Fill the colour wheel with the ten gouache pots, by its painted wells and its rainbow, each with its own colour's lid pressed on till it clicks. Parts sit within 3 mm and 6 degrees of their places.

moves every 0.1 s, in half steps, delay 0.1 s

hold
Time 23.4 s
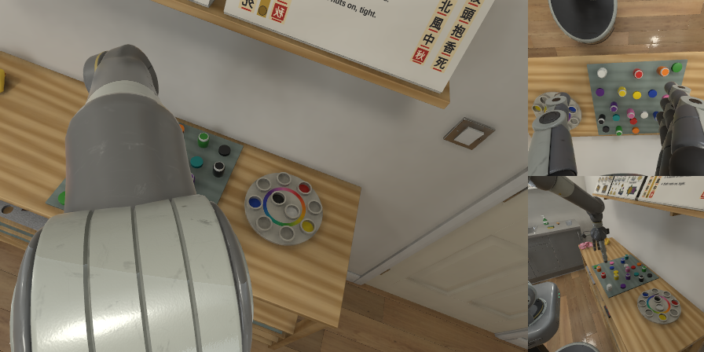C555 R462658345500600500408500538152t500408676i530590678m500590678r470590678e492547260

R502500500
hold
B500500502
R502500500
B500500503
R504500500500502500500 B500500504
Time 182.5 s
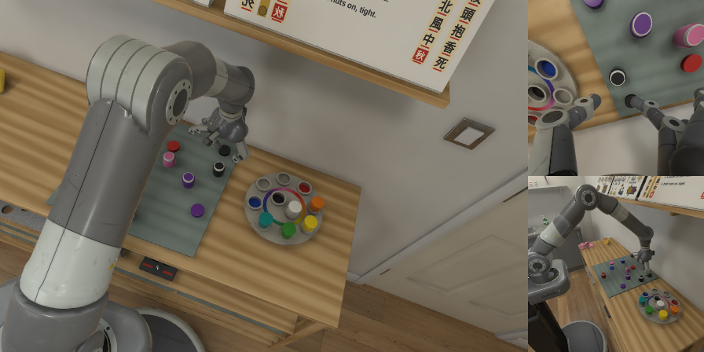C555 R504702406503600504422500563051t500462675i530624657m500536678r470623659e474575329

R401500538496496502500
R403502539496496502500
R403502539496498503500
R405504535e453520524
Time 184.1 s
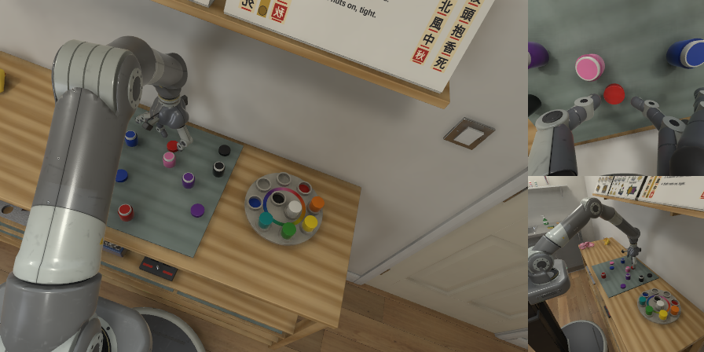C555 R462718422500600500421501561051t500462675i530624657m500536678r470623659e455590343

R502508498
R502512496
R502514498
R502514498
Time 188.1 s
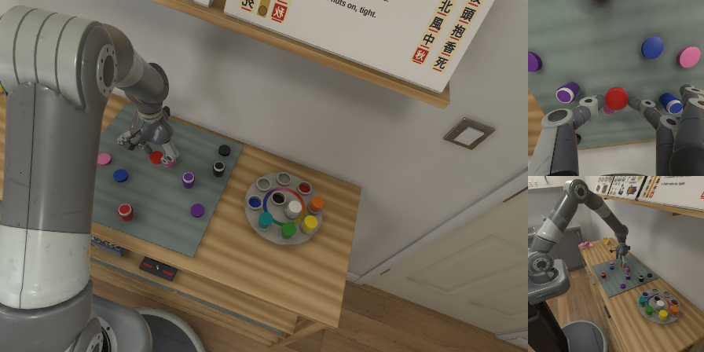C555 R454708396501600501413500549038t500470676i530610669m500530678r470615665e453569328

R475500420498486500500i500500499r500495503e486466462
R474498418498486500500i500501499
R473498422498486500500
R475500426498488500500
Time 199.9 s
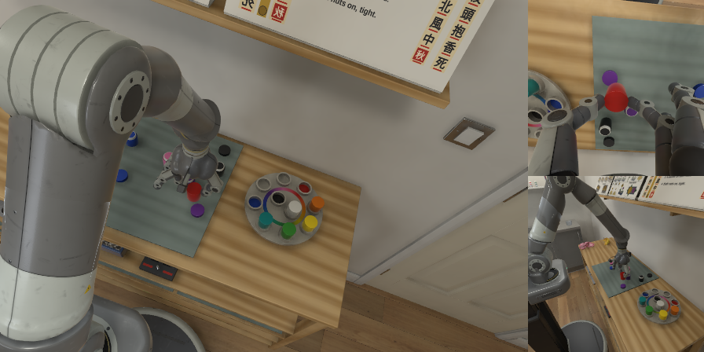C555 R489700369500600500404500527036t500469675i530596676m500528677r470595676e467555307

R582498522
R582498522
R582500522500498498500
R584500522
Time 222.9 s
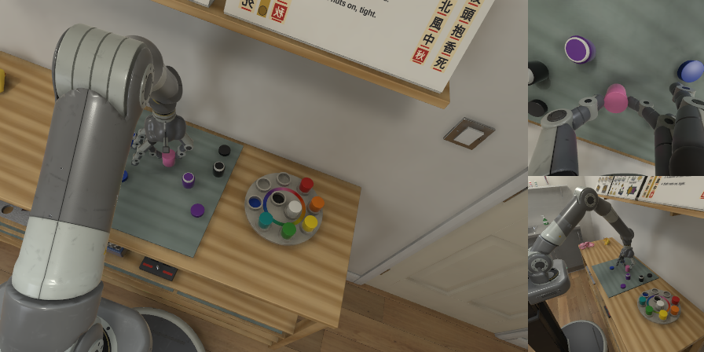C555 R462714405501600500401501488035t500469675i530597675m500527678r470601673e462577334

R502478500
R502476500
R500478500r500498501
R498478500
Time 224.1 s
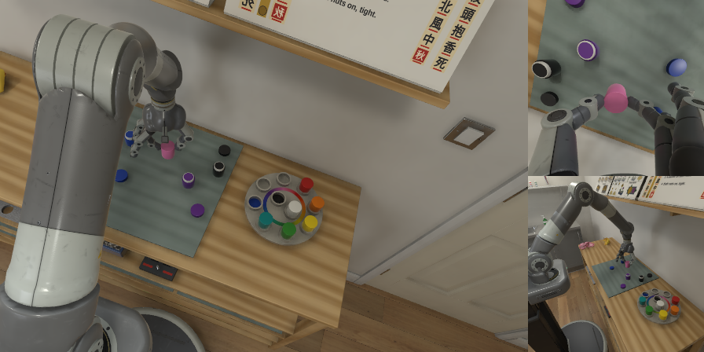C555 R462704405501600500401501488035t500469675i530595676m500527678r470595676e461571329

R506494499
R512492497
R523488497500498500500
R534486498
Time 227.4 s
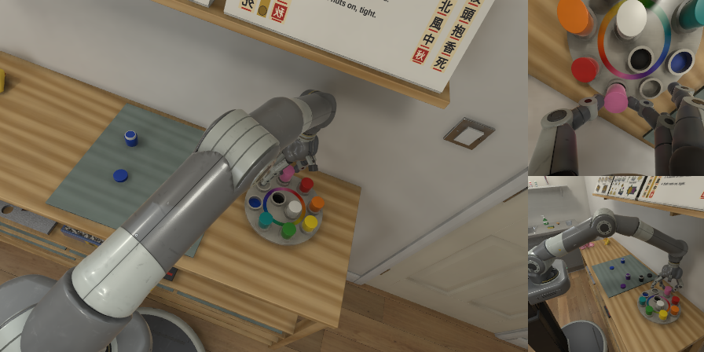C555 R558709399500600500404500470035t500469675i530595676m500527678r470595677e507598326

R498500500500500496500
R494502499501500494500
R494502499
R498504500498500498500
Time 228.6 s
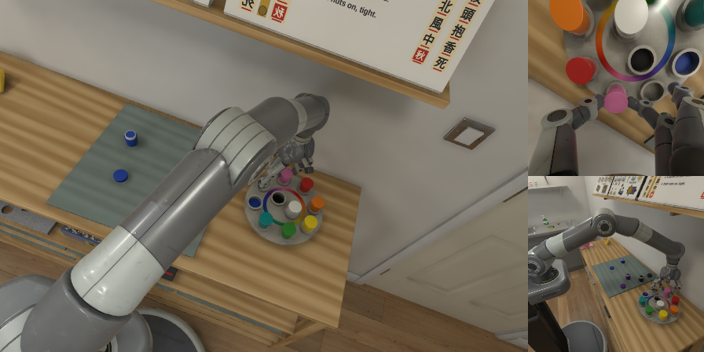C555 R557713399503600500405503470035t500469675i530595676m500527678r470595677e506598327

R500506500
R500504500
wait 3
Rt500507498m500490498
Rt500499500m500499500
Rt500498500m500501500
Rt500497500m500503500
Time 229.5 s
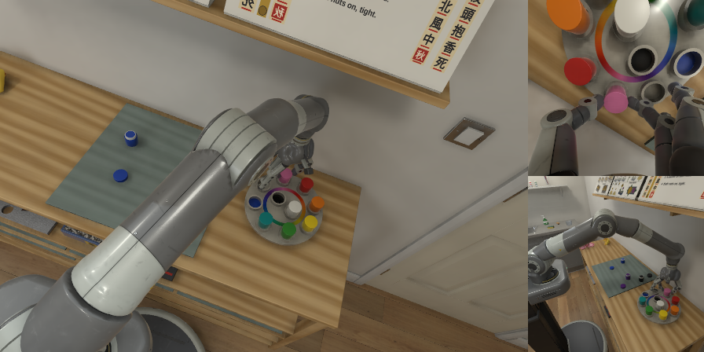C555 R557714399503600500405503470037t500468675i530595676m500528678r470595677e506599327

Rt500497500m500503500
Rt500494500i500509496m500507500r500509496
Rt500496500i500517491r500517491
Ri500517490r500523486
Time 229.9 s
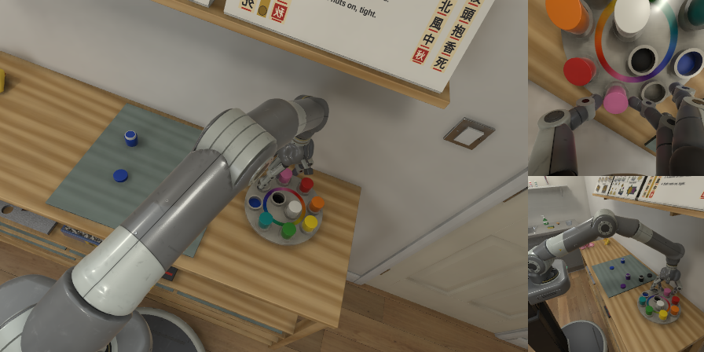C555 R557714399503600500405503470046t500464675i530599674m500533678r470599675e506599327

Ri500516489r500519487
Ri500515489m500501500
Rr500507494
Ri500507494r500504496
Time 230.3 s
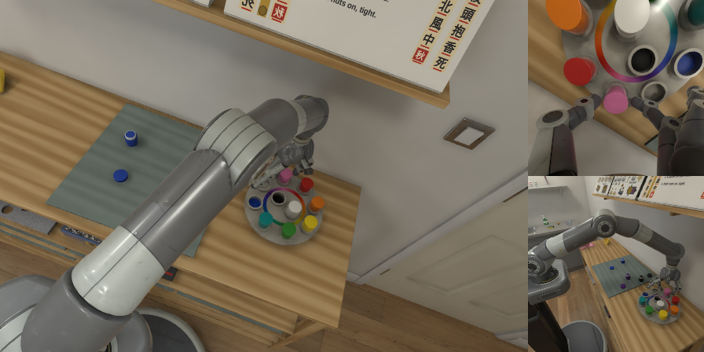C555 R557714399503600500405503470051t500462675i530620661m500536678r470621661e506599327

Rt500499500r500503497
Rr500504496
hold
R500496500
R500490500
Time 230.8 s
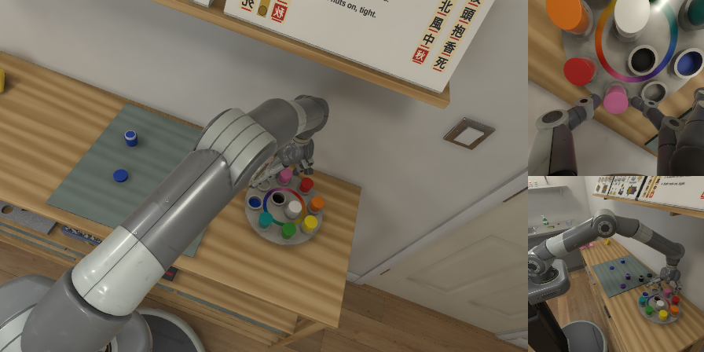C555 R557714399504600500405503470052t500462675i530624657m500536678r470621660e506599327

R500480500
R498470500
R493460495
R483452490
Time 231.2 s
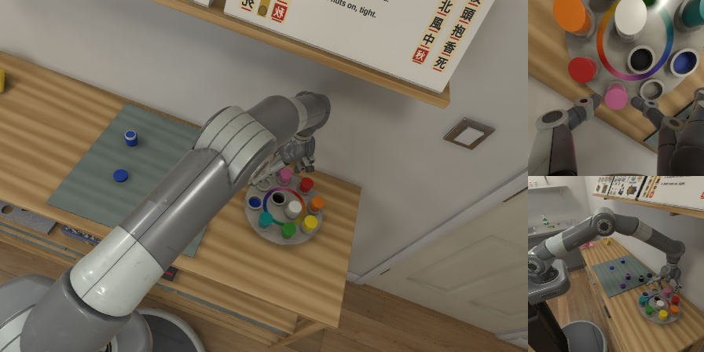C555 R557710399504600500405503470052t500461675i530624657m500536678r470621660e506596326

R464460482500504500500
R441480471500510500500
R424496463500514502500
R416500460500516502500
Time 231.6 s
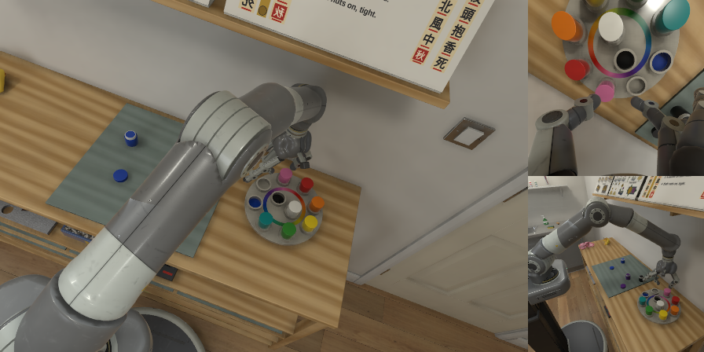C555 R550703395504600500404504474052t500461675i530624657m500536678r470621660e501585322

R413500457500518502500
R413500455500518502500e452448482
R413498455500516502500
R415498455500516502500
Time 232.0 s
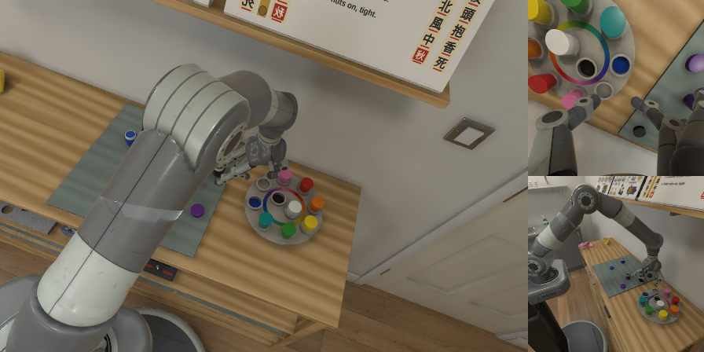C555 R530703385503600500401503487052t500461675i530624657m500536678r470621660e491572317

R415500453498516504500
R413500453498516504500
R413500455500518502500
R413500457500518502500
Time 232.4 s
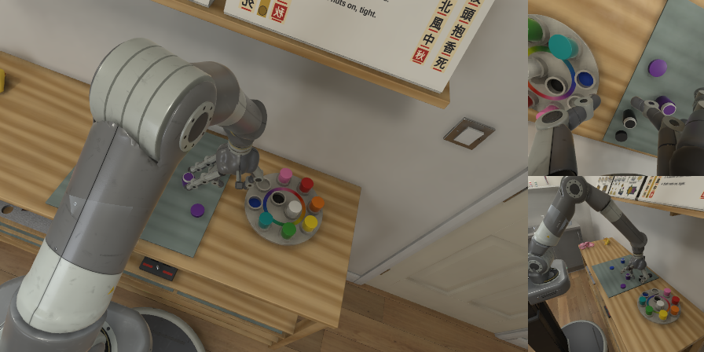C555 R511703375502600500400502500052t500461675i530624657m500536678r470621660e481563312

R419504458500514504500
R426514461500512504500
R447530471500508502500
R473548487
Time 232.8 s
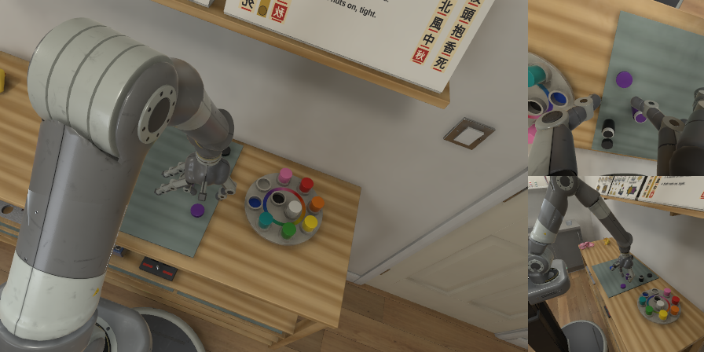C555 R493704366501600501401501512052t500461675i530624657m500536678r470621660e473557308

R492556497
R500548500
R500534498500500500500
R500520498
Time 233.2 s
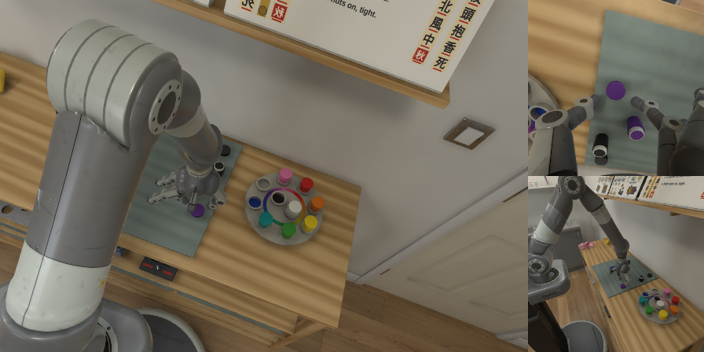C555 R490715364500600500401500513052t500461675i530624657m500536678r470621660e474562314

R500512500
hold
hold
hold
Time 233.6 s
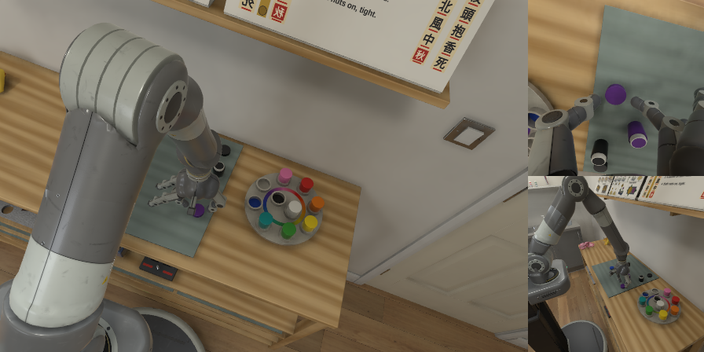C555 R490718364501600500401501513052t500461675i530624657m500536678r470621660e475563316

hold
R500504500
R500508500
R500512500
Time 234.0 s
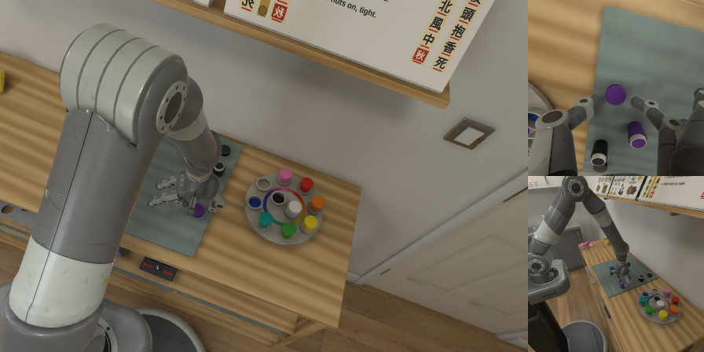C555 R490719364501600500401501513052t500461675i530624657m500536678r470621660e475564316

R500514500
R500514498
R498512498
R500508500
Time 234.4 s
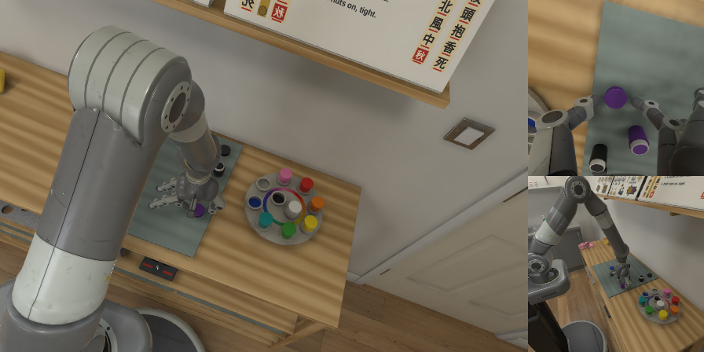C555 R490722364501600500401501513052t500461675i530624657m500536678r470621660e475565318

R500506500
hold
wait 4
Rt500504500m500496500r500503497
hold
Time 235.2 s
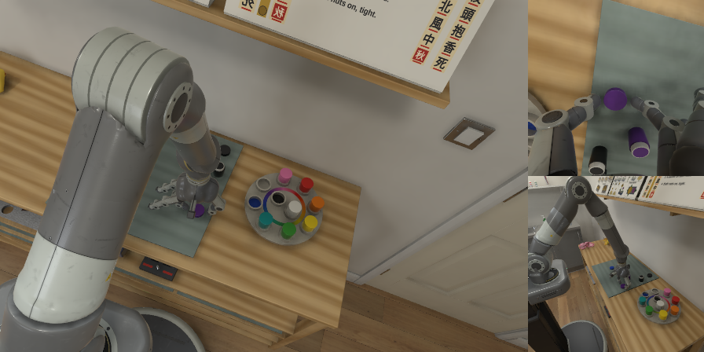C555 R490723364501600500401500513052t500461675i530624657m500536678r470621660e476566319

Rt500504500m500496500
Rt500504500m500496500
Rt500504500m500496500
Rt500504500m500496500
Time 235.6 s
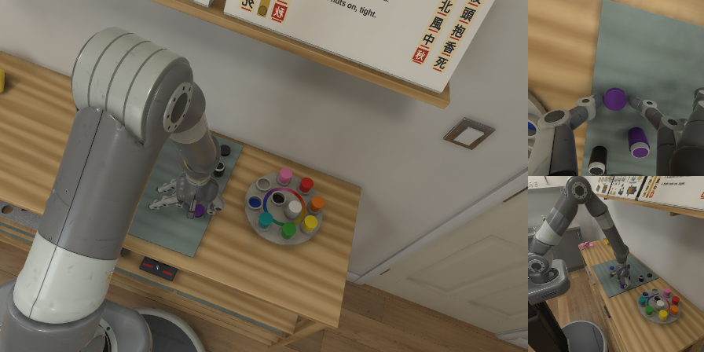C555 R489723364500600500401500513044t500465675i530624657m500533678r470620661e476566319

Rt500504500m500496500
Rt500499500m500499500
Rt500502500i500498502m500495499r500503497
Rt500504499i500494505m500491498r500499501
Rt500505499i500493506r500494504
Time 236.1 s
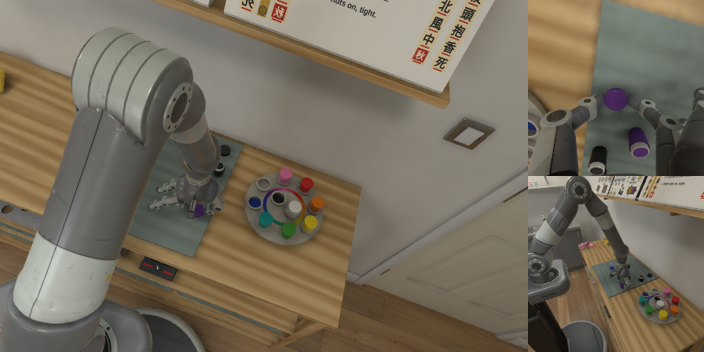C555 R490723364500600500401500513039t500468676i530624658m500530678r470620661e476566319

Rt500506499i500492506m500492498r500493506
Ri500492506r500492506
Ri500492506r500492505
Ri500492505m500492498r500493505
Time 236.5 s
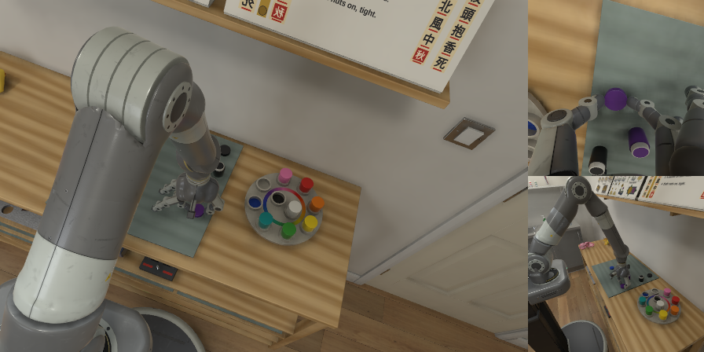C555 R490723364501600500401501513037t500468676i530614665m500529678r470612667e476566319

Ri500492505r500495503
Ri500492505r500495503
R500502500i500492505r500498501
Ri500492504r500497501
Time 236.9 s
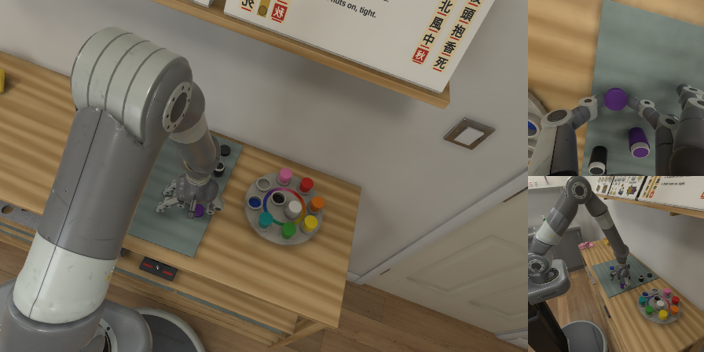C555 R490723364501600500401501513037t500468676i530605671m500529678r470604672e476566319

R498502500i500493504r500497501
Ri500494503r500497502
Rr500495502
R500502500
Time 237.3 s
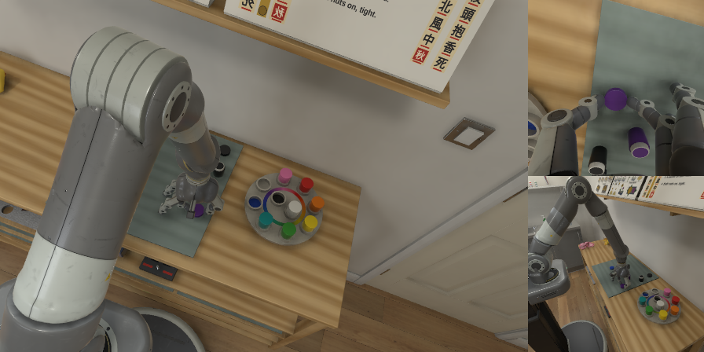C555 R489723364501600500401501513037t500468676i530596676m500529678r470602674e475566319

Rr500498501
Ri500499500r500497501
hold
R500500500
R500498500
R500492500
R500484500
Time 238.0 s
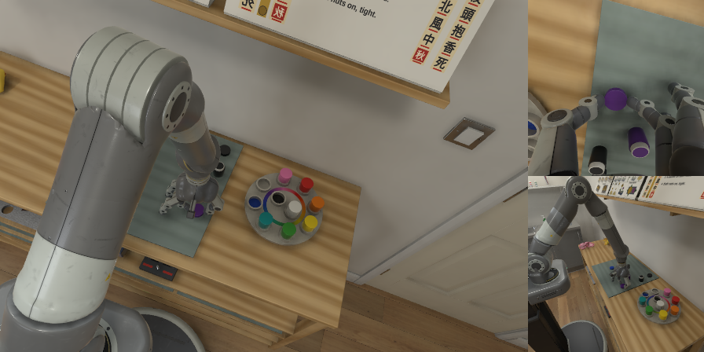C555 R489722364501600500401501513037t500468676i530594676m500529678r470595676e475566319

R500474500
R500464500
R500458502e483476478
R497452508500504500500
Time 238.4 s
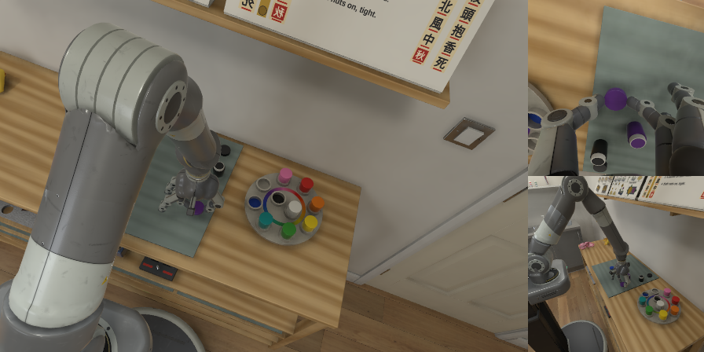C555 R489717364501600500401501513037t500469676i530594676m500529678r470595676e474563315

R492452519500508500500
R485470540498508500500
R476490562498510500500
R474500567500510500500
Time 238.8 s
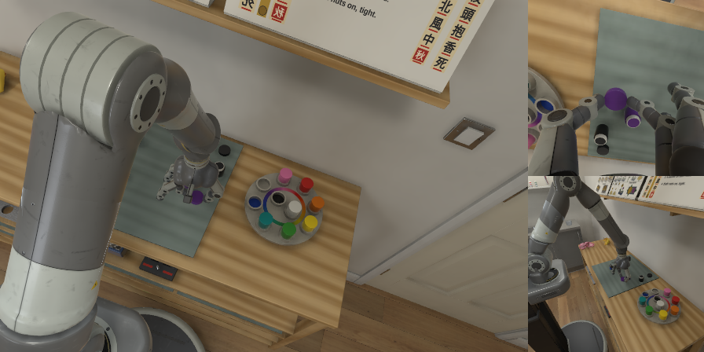C555 R488707368501600500402501518037t500469676i530594676m500529678r470595676e470559312

R476500562500508500500
R480500550500506500500
R483502540500504500500
R486506533
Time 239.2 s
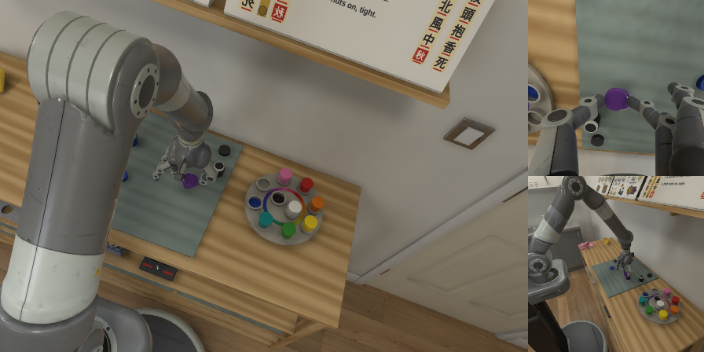C555 R482708382501600499403501524037t500469676i530594676m500529678r470595676e467563319

R491510521
R495510511502500500500
R497508506
hold
